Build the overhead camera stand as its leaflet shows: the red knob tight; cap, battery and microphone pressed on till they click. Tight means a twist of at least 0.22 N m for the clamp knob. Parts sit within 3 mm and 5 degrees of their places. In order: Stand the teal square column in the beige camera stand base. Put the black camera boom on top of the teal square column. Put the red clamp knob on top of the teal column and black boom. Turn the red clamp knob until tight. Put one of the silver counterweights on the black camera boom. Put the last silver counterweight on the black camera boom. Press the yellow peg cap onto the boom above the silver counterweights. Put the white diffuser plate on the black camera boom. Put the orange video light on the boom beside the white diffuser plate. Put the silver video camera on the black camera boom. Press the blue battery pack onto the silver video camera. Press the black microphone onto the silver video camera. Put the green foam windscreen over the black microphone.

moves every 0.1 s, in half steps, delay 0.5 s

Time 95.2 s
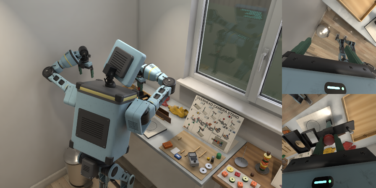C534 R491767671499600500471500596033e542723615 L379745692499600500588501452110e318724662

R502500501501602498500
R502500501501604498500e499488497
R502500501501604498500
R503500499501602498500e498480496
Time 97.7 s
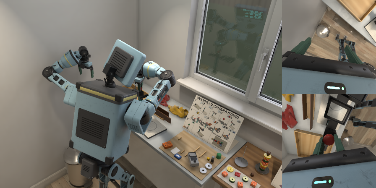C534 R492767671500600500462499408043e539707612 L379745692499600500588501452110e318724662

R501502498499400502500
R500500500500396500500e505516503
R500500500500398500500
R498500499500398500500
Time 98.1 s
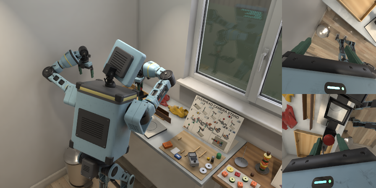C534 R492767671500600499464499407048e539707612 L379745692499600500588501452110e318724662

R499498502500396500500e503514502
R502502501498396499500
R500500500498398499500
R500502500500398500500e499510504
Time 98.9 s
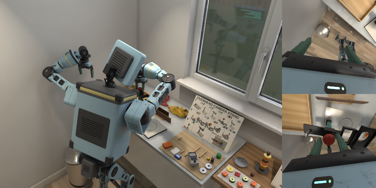C534 R492767671500600500594500466048e542716614 L379745692499600500588501452110e318724662

R498500499500398500500
R500498500500398500500
R500498500500398500500e498506503
R500502500500396500500
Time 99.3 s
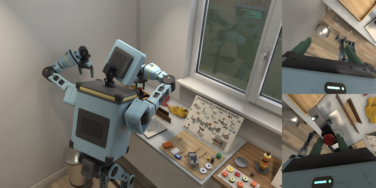C534 R492767671499600500591501542048e542719614 L379745692499600500588501452110e318724662

R500502500500396500500
R500502500498398499500
R500498500498398499500e499504502
R500500500500398500500
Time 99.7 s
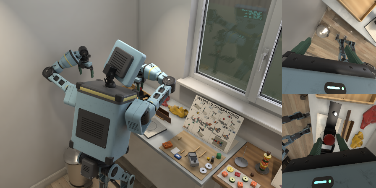C534 R492766671499600500534501594048e542721615 L379745692499600500588501452110e318724662

R500500500500398500500
R500500500500396500500e498504503
R499500502500396500500
R500500500500396500500
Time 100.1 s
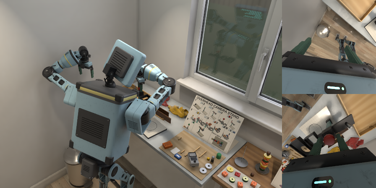C534 R492767671500600499457500590048e542724615 L379745692499600500588501452110e318724662

R498500499497398501500
R500500500498404499500e499504502
R500500500500440500500
R500500500
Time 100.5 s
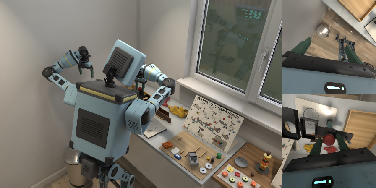C534 R492767671500600500406500533048e542725615 L379745692499600500588501452110e318724662

hold
R500500500500500500460
R500500500500500500460
R500500500500500500460
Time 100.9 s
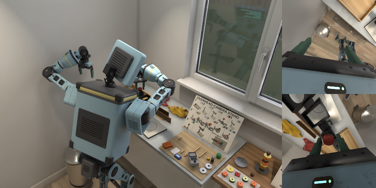C534 R492767671500600499408500462048e542727616 L379745692499600500588501452110e318724662

R500500500500500500490
R500500500500500500490
R500500500500500500490
hold
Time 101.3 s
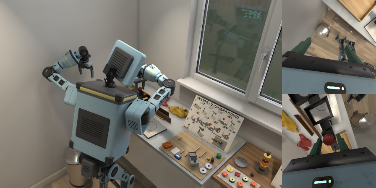C534 R492767671500600499409499459035e542727616 L379745692499600500588501452110e318724662

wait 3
R500500500500544500500
R500500500500588500500e502494497
R500500500500602500500
R500500500501604498500
R500500500501604498500e498486499
R502500501501602498500
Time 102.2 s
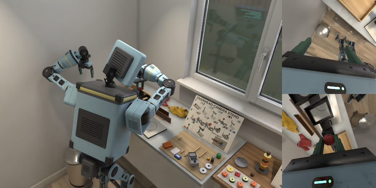C534 R492767671499600499404499471033e542727616 L379745692499600500588501452110e318724662

R502500501501604498500
R502500501501604498500e498488499
R502500501501602498500
R500500500501602498500
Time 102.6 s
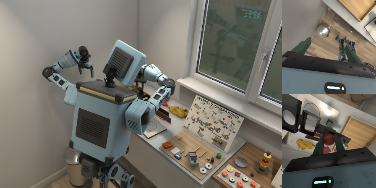C534 R491767671499600499412499548033e542725615 L379745692499600500588501452110e318724662

R500500500501604498500e499488497
R500500500501604498500
R503500499501604498500
R502500501501602498500e499486497
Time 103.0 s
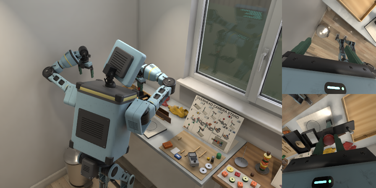C534 R491767671499600499472500596033e542723615 L379745692499600500588501452110e318724662

R502500501501602498500
R503500499501604498500
R503500499501604498500e498482496
R502500501501604498500
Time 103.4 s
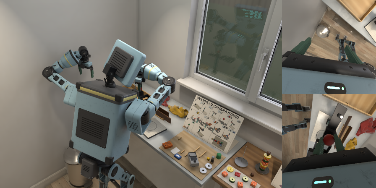C534 R491767671499600499549501587033e542721615 L379745692499600500588501452110e318724662

R503500499501604498500
R503500499501602496500e497484498
R502500501501602496500
R501500498499604497500e494480498
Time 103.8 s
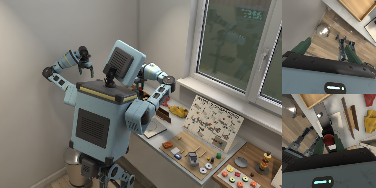C534 R491767671498600499593502537033e542720614 L379745692499600500588501452110e318725662

R503500499499604497500
R503500499499602497500
R501500498499602497500e491478499
R501500498498604499500
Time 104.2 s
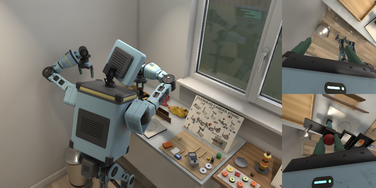C534 R491767671498600500587502451033e542716613 L379745692499600500588501452110e318724662

R501500498498604499500
R501500498498596499500e491478496
R501500498498560499500
hold
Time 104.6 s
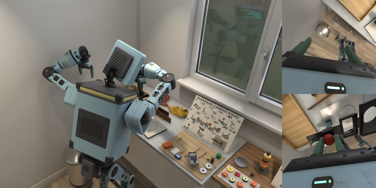C534 R491767671499600500527501404033e541712612 L379745692499600500588501452110e318724662

hold
hold
R500500500498500499514
hold
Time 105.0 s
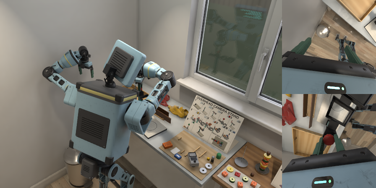C534 R491767671499600500465500406033e540708612 L379745692499600500588501452110e318724662

hold
hold
R500500500500492500500
R500500500500456500500
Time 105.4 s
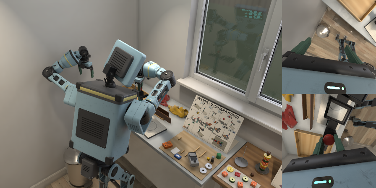C534 R491767671499600500461500408042e540708612 L379745692499600500588501452110e318724662

R500500500500418500500
R500502500500400500500
R500500500500398500500e502512504
R500500500498398499500
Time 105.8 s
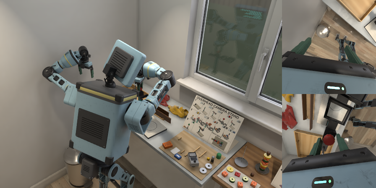C534 R491767671500600499464499407047e540708612 L379745692499600500588501452110e318724662

R500500500498396499500
R500502500497396501500
R500500500499396502500e503512502
R500500500500398500500
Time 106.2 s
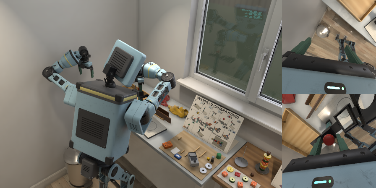C534 R491767671499600500532500405047e541712613 L379745692499600500588501452110e318724662

R500498500500398500500
R500498500500396500500
R500502500500396500500e501510503
R500502500498398499500
